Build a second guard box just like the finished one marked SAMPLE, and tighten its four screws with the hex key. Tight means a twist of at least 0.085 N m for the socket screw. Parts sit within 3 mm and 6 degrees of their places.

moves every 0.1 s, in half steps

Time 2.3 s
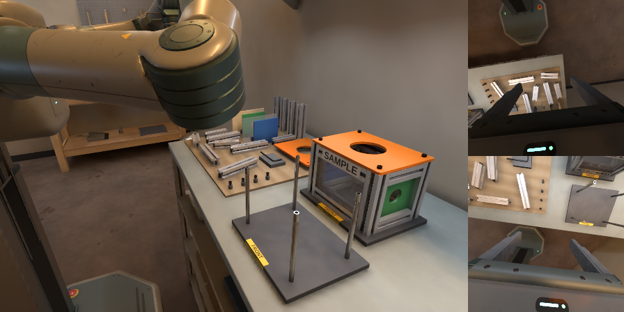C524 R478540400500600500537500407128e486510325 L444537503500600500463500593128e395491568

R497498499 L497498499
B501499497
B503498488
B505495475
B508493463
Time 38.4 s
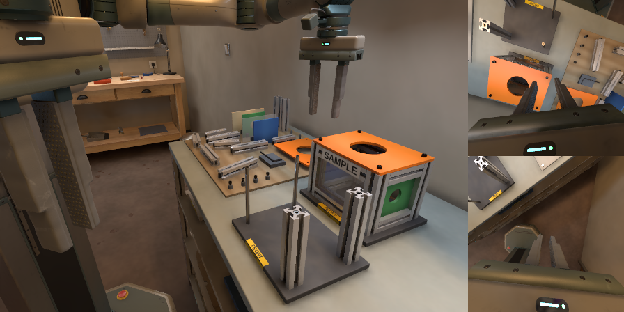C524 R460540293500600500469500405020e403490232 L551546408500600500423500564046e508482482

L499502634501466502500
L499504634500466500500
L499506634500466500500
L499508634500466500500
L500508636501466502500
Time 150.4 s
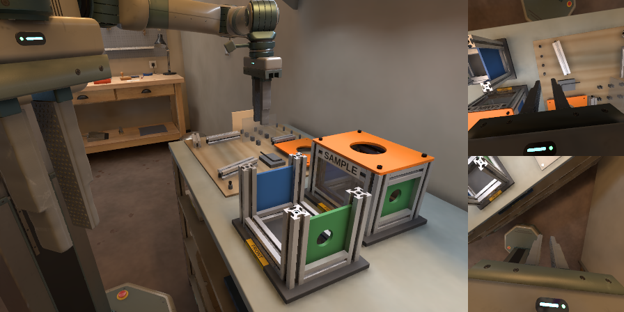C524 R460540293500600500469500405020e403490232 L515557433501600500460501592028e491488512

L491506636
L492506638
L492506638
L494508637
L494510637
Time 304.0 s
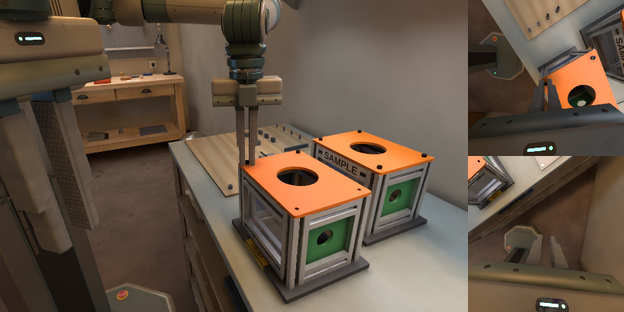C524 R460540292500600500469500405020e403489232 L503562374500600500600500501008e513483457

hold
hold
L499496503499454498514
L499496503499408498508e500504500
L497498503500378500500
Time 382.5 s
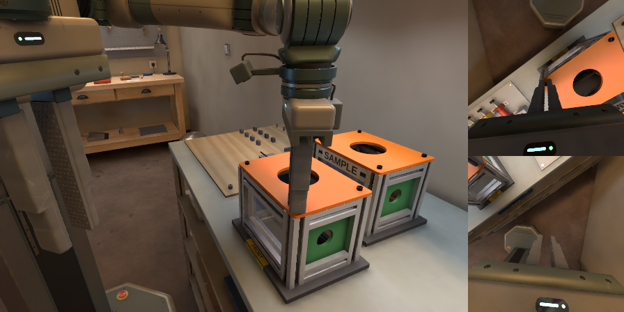C524 R460540292500600500469500405020e403489232 L520562332500600500518500598008e509486417

L502496504500634500500
L502496504499634498500
L502496504499634498500
L502496504499628498500
L502496504499588498500
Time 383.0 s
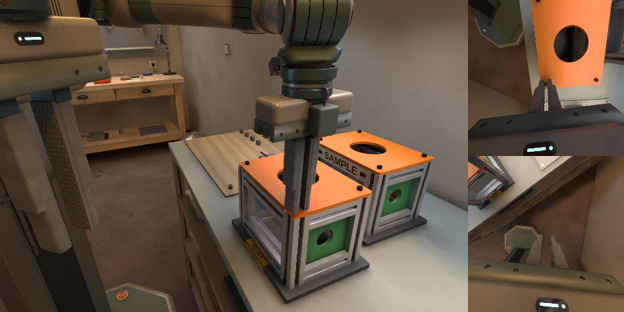C524 R460540292500600500469500405020e403489232 L520562332500600500593500537008e509485417

L501496502499544498500
hold
hold
hold
L501496502500454500515
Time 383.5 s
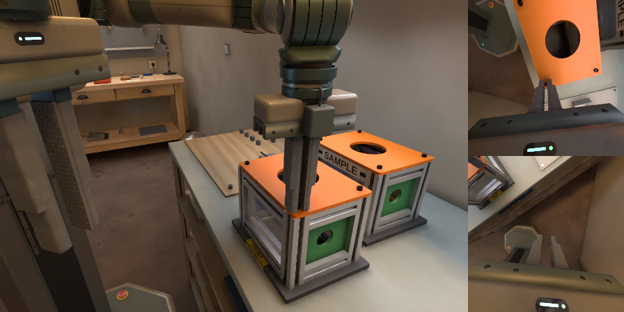C524 R460540292500600500469500405020e403489232 L520562332500600500596500528008e509485417

L502496504500408500509
L499498503499376498500
L497500503499366498500
L497500503500366500500
L497498503500366500500
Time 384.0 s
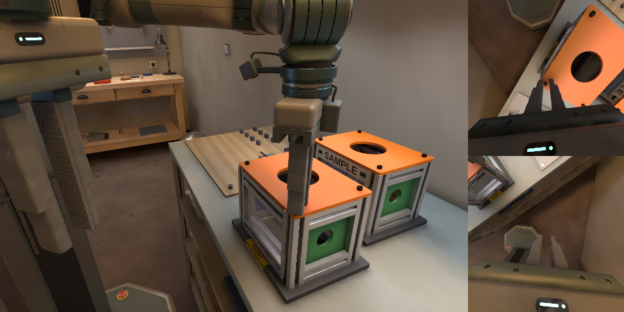C524 R460540292500600500469500405020e403489232 L521562333500600500534500594017e509486417

L497498503500366500500
L497496503500366500500
L499496503500366500500
L499498503500366500500
L498498501500366500500
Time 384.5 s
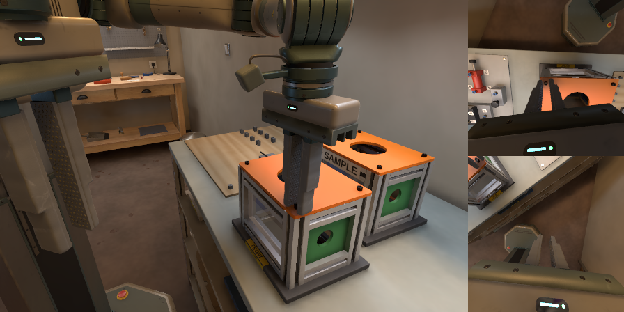C524 R460540292500600500469500405020e403489232 L521562333500600501437499578017e509487417

L496498502499366498500
L497498503499366498500
L497498503499366498500
L500498504498366501500
L499498503498366501500
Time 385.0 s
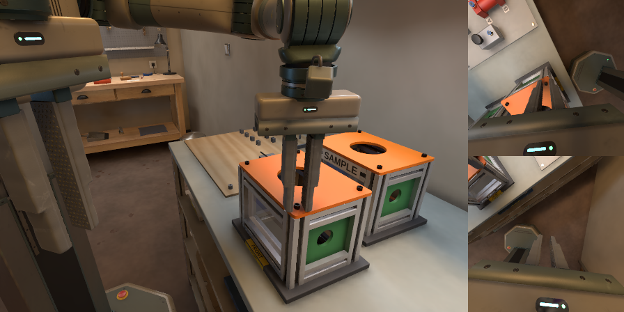C524 R460540292500600500469500405020e403489232 L521562333500600500401500486017e509489417

L499498503500366500500
L499498503500366500500
L499498503500366500500
L497498503499366498500
L497498503499366498500
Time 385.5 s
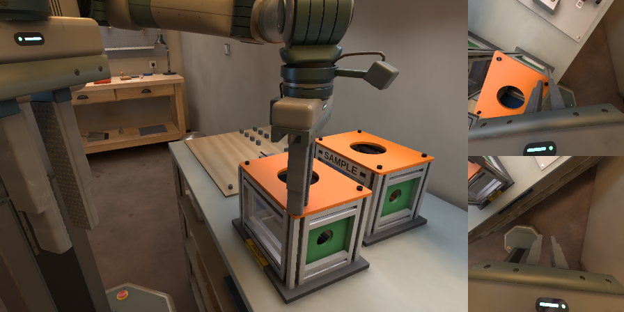C524 R460540292500600500469500405020e403489232 L521562332500600500452500412017e508491417

L497498503500368500500
L499498503500368500500
L499498503500366500500
L499498503500366500500
L497498503500366500500
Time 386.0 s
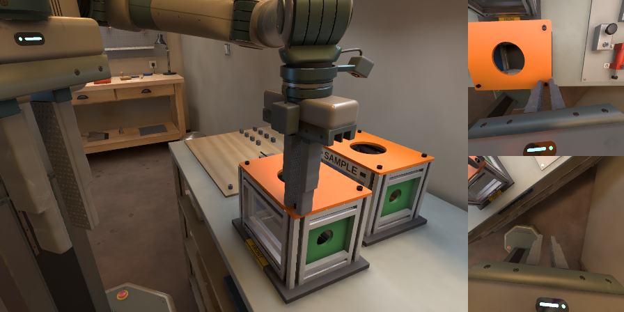C524 R460540292500600500469500405020e403489232 L521562332500600500559500419017e508494417

L497498503500366500500
L497498503500374500500
L499500503500408500500
L499498503500456500483
L499498503500526500500
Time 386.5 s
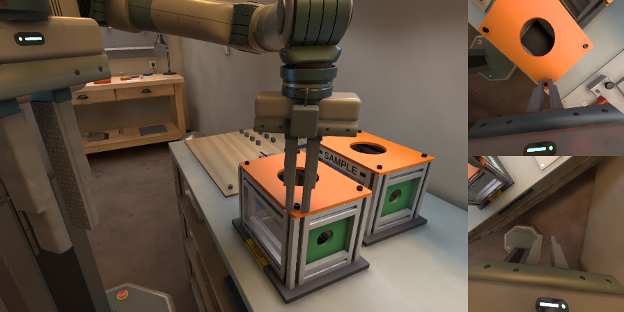C524 R460540292500600500469500405020e403489232 L520562333500600500597500475009e508496417

L499498503500584500500
L499498503500620500500
L499498503500632500500
L499496503500634500500
L499496503500634500500
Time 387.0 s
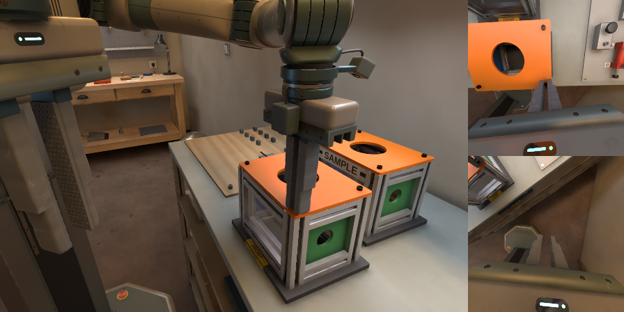C524 R460540292500600500469500405020e403489232 L521563332500600500540500408009e508493417

L497496503500634500500
L498496505500636500500
L498496505500636500500
L498496505500634500500
L498496505500634500500
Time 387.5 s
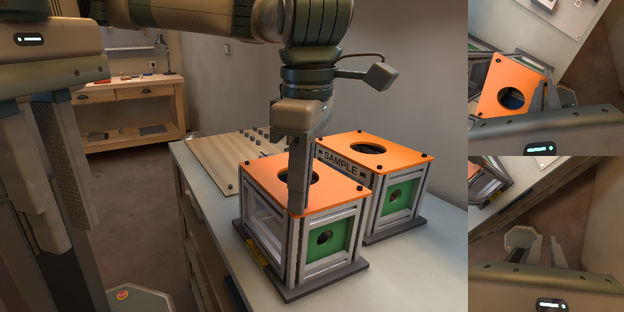C524 R460540292500600500469500405020e403489232 L521563332500600500450500414009e508491417

L498496505500634500500
L498496505500634500500
L498496505500634500500
L499496507500634500500
L499496507500634500500
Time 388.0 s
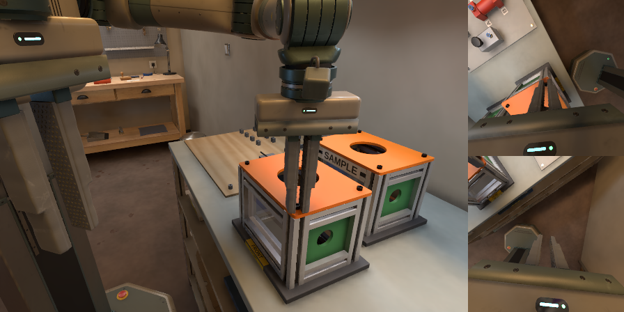C524 R460540292500600500469500405020e403489232 L520563332500600500400500499009e509489417

L499496507500634500500
L501496506500634500500
L501496506502636499500
L501496506502636499500
L501496506502634499500
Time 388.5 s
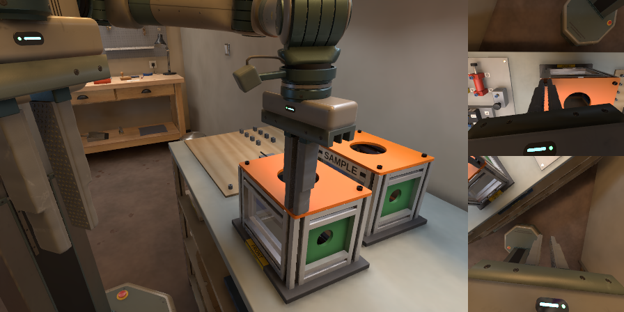C524 R460540292500600500469500405020e403489232 L520563332500600500458500591009e509487417

L501496506500634500500
L502496505500634500500
L502494505499634498500
L502494505499634498500
L502494505499634498500
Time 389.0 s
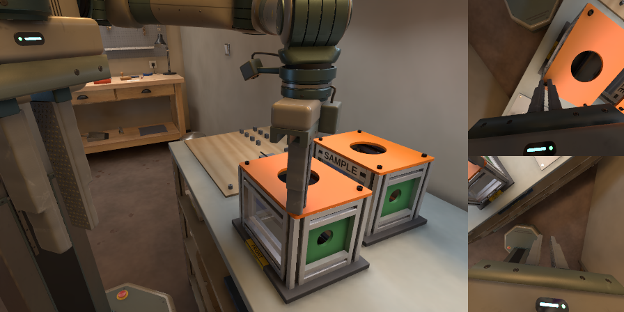C524 R460540292500600500469500405020e403489232 L520563332500600500556500583009e509486417

L502496504501634497500
L502496504499628498500
L502496504499588498500
L502496504499544498500
hold
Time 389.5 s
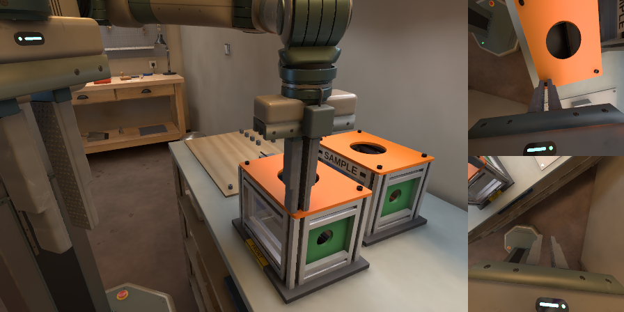C524 R460540292500600500469500405020e403489232 L520563333500600500596500527009e509485417

hold
hold
L501496502500454500514
L501496502500408500508
L499496503500376500500
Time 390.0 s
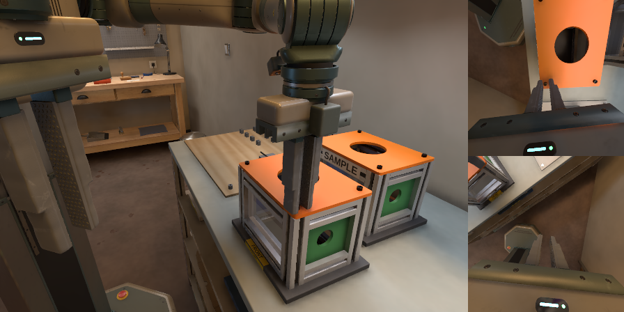C524 R460540292500600500469500405020e403489232 L521562332500600500582500557017e509485417

L497498503500368500500
L497498503500366500500
L497498503500366500500
L497498503500366500500
L499498503500366500500
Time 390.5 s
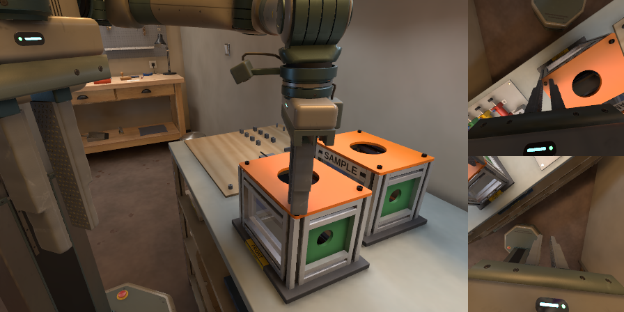C524 R460540292500600500469500405020e403489232 L521562333500600500494500600017e509486417

L499498503500366500500
L499498503500366500500
L499498503500366500500
L497498503500366500500
L497498503500366500500
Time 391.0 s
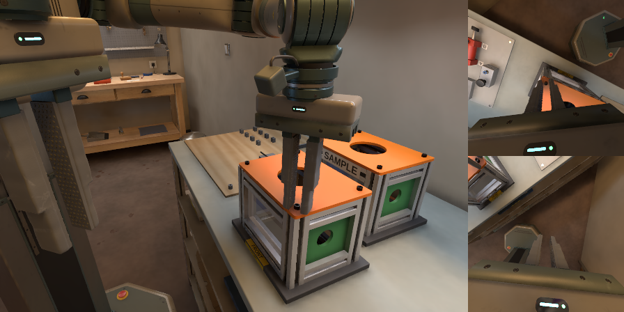C524 R460540292500600500469500405020e403489232 L521562333500600500411499546017e509487417

L497498503499366498500
L499498503499366498500
L499496503500366500500
L499496503500366500500
L497498503500366500500
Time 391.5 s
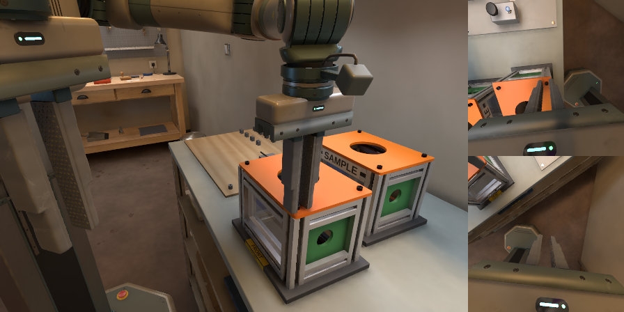C524 R460540292500600500469500405020e403489232 L521562333500600500415500448017e509489417

L497498503500366500500
L499498503500366500500
L498498501499368498500
L498498501499368498500
L497498503500366500500
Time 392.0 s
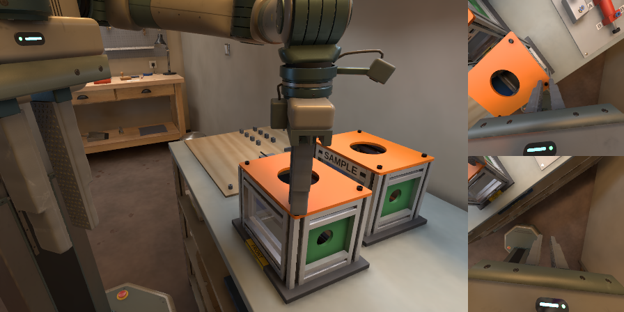C524 R460540292500600500469500405020e403489232 L521562332500600500501500400017e508491417

L499498503500366500500
L499498503500366500500
L499498503500366500500e494522492
L499498503500366500500
L497498503500374500500
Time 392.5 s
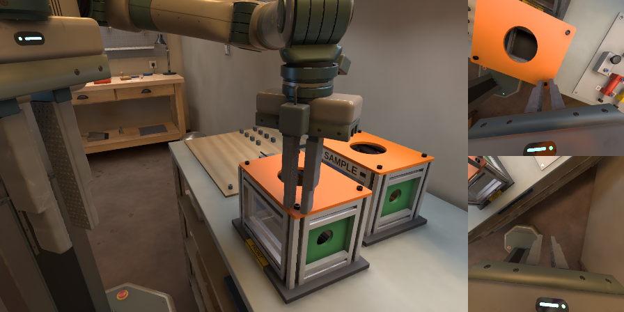C524 R460540292500600500469500405020e403489232 L521562332500600500581500441017e508495417

L497500503500408500500
L497498503500458500483
L499498503500526500500
L499496503500584500500
L499496503500620500500
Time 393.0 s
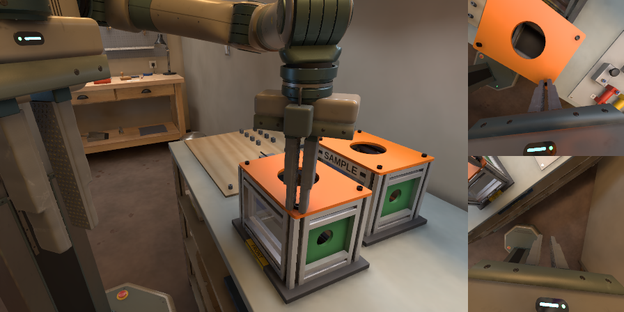C524 R460540292500600500469500405020e403489232 L521562332500600500585500448008e508496417

L499496503500632500500
L499496503500634500500
L499496503499634498500
L499496503499634498500
L499496503500634500500
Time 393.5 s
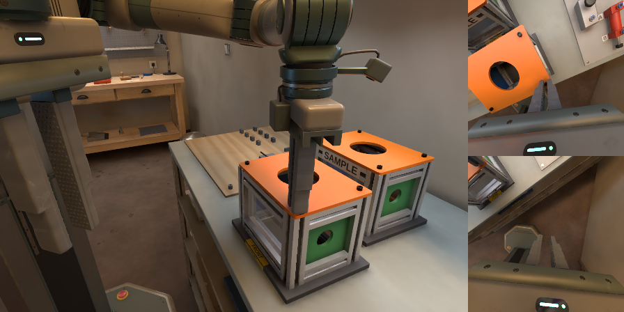C524 R460540292500600500469500405020e403489232 L521562332500600500499500400008e508492417

L499496503500634500500
L499496503500634500500
L500496504500636500500
L500496504500636500500
L498496505500634500500
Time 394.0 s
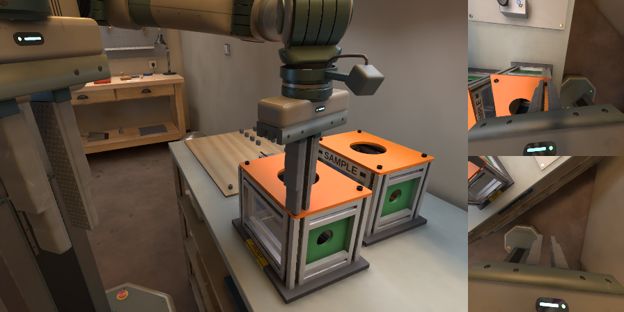C524 R460540292500600500469500405020e403489232 L520562332500600500419500441008e508490417

L500496504500634500500
L500496504500634500500
L501494506500634500500
L501494506500634500500
L501496506500634500500
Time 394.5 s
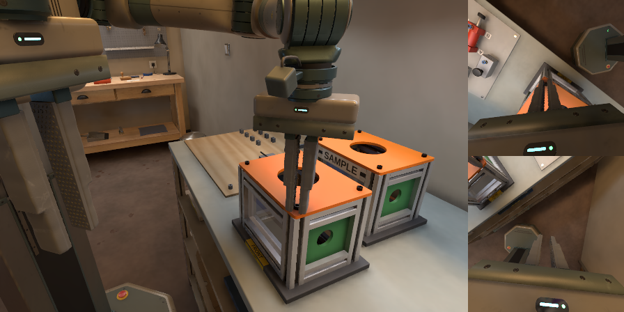C524 R460540292500600500469500405020e403489232 L520563332500600500413500549008e509488417

L501494506500634500500
L501494506500634500500
L502494505499634498500
L502496505501634497500
L502496505501634497500
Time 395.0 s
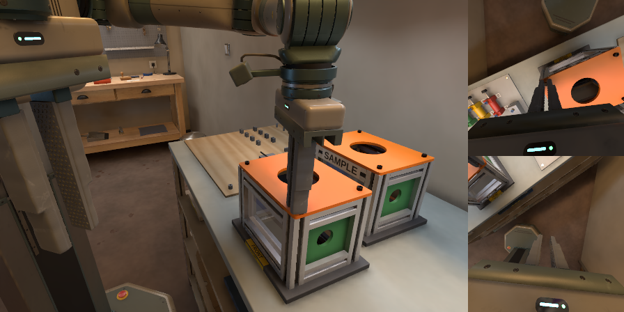C524 R460540292500600500469500405020e403489232 L520563332500600500497500600008e509487417

L502496505501634497500
L502496505500636500500
L502496504500636500500
L502494504499634498500
L502494504499626498500
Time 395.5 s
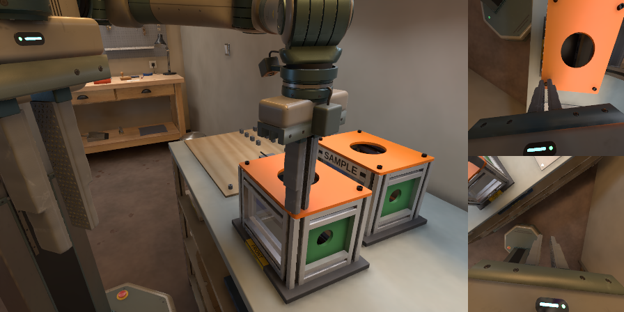C524 R460540292500600500469500405020e403489232 L520563332499600500585500553008e509485417

L502494504499588498500
hold
L502494504499514498500
hold
hold
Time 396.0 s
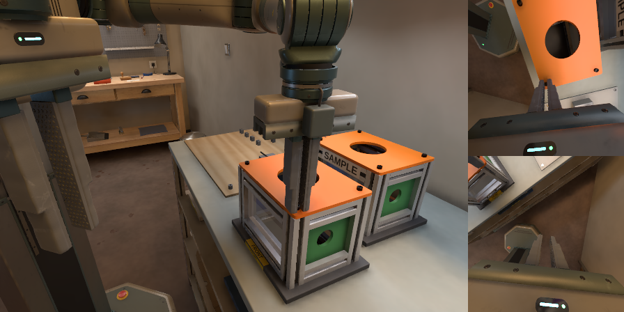C524 R460540292500600500469500405020e403489232 L520563332500600500597500526008e509485417

L501494502499498498514
L501488502
L499468503
L497444512500496500500
L497428543500482500500
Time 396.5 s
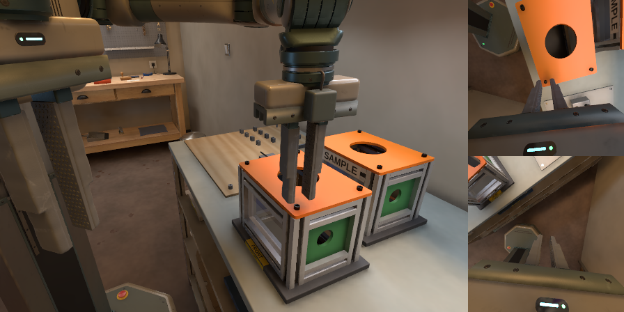C524 R460540292500600500469500405020e403489232 L521558333500600500596500527022e509482418

L498428582500466500500
L496448614500442500500
L496472631501424502500
L497494640501412502500
L498508641501406502500
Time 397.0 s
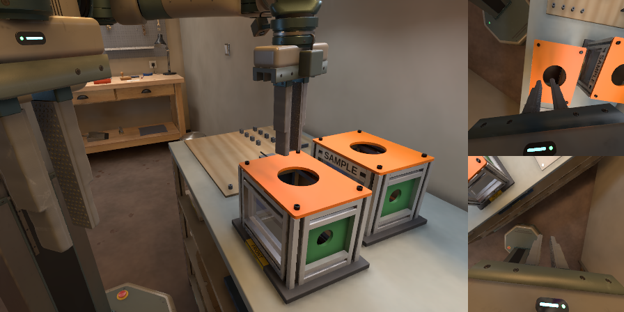C524 R460540293500600500469500405020e403489232 L520548356501600500576500566022e514476441

L498516641501404502500
L495522640501404502500
L495526639501404502500
L494530637501404502500
L494532637501404502500
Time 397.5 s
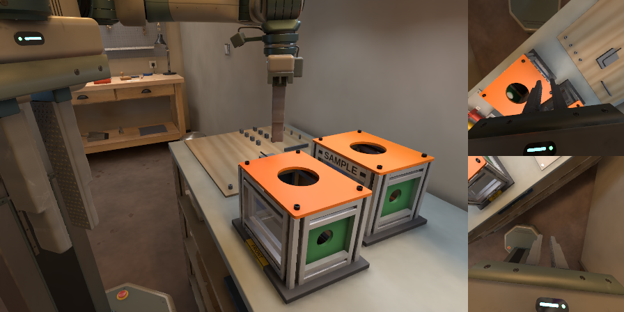C524 R460540293500600500469500405020e403489232 L520554389501600500504500600022e511480471

L495534634501404502500e463514622
L497538635501406502500
L499540634500406500500
L497542633500406500500
L498542631500404500500
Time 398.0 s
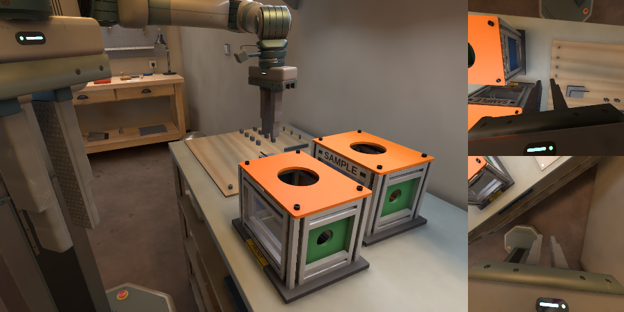C524 R460540293500600500469500405020e403490232 L520562416500600500442500582022e500484498

L497546629501404502500
L499550628501406502500
L498556626500406500500e431510586
L498560626500406500500
L497562624502406499500
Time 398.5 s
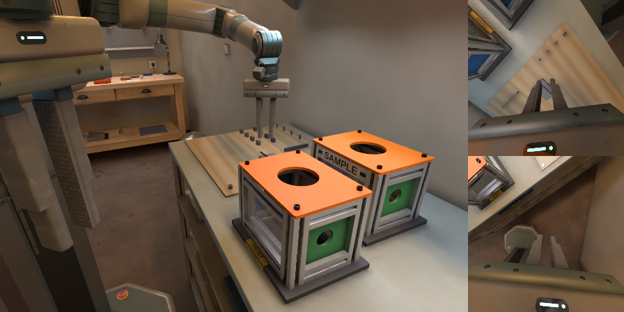C524 R460540293500600500469500405020e403489232 L520575447500600499401500514022e485487520

L496562622502408499500
L495564616502418499500
L496566607500432500500
L497564585500456500500
L497558561500476500500
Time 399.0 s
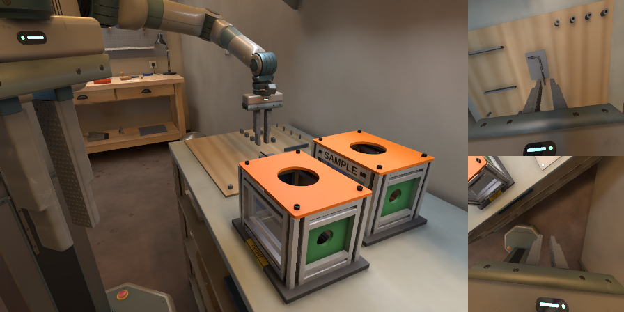C524 R460540293500600500469500405020e403489232 L519590470499600500407499462022e471489531

L498538534501490497500
hold
hold
L497496499500500500500
hold
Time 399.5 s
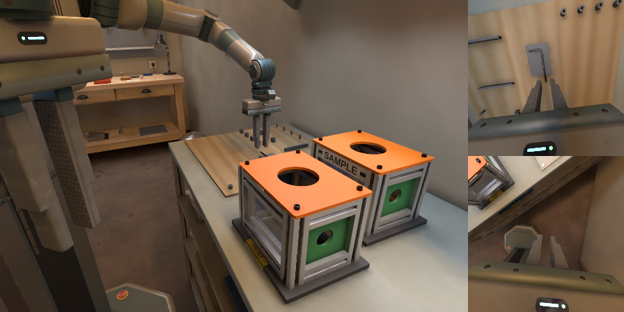C524 R460540293500600500469500405020e403489232 L519594473500600500408500460022e470490533

hold
L499514498
L501528497
L499534498
L498528496
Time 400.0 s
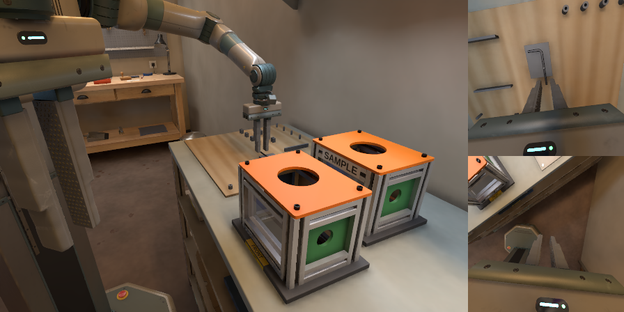C524 R460540293500600500469500405020e403489232 L519598472500600500408500460022e471492531

L497522499
L497516499
hold
hold
hold
L497498499500500500478
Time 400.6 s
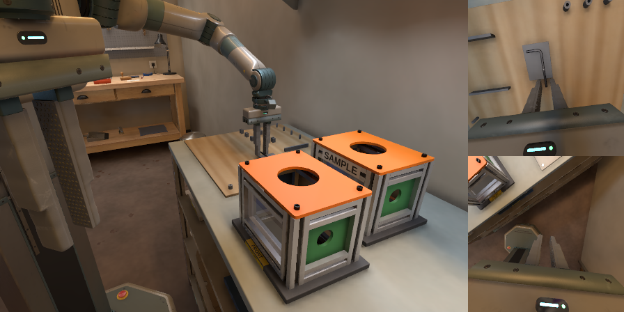C524 R460540293500600500469500405020e403489232 L519601472500600500408500460022e471493531

hold
hold
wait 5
L497498497
hold
hold
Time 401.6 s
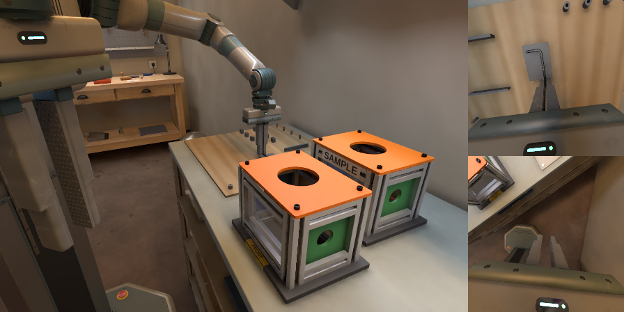C524 R460540293500600500469500405020e403489232 L519601472500600500408500460004e472493530

hold
R504484518502500499503 L497478497499502498500
R510470542504500498500 L497458493497504499500
R522464578509500496495 L495444485491508495500e487474515
R533466606515500495500 L494442476484514494500
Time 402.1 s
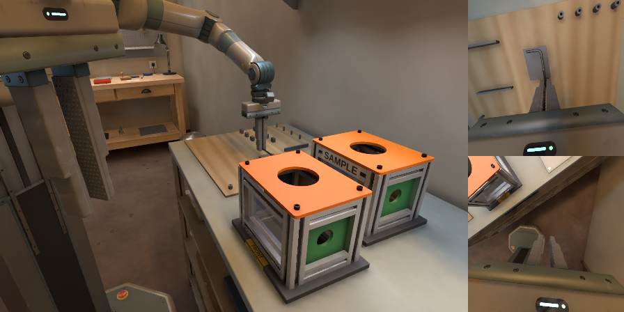C524 R463536302501600503469504405018e409489234 L519594470501600497407500463004e470491532

R539474625523500492500 L490444467480520494500
R540482633527500492500 L487446462477524493500
R540488638529500491500 L487448456474526492500
R541490639529500491500e575526550 L486448454473526493500
R541492639528500489500e572528553 L482450451472526495500
